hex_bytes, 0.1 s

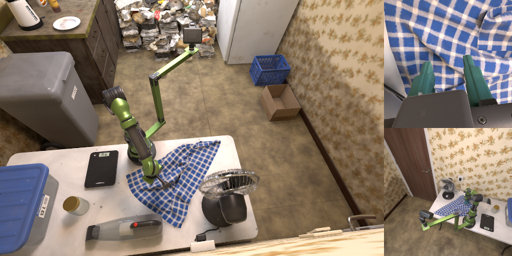R -168 938 308, -10 98 14, 50 -8 86, 40. Camera 1819, 2 84 55, 100 -3 0

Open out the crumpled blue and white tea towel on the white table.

7788C484881884584F922
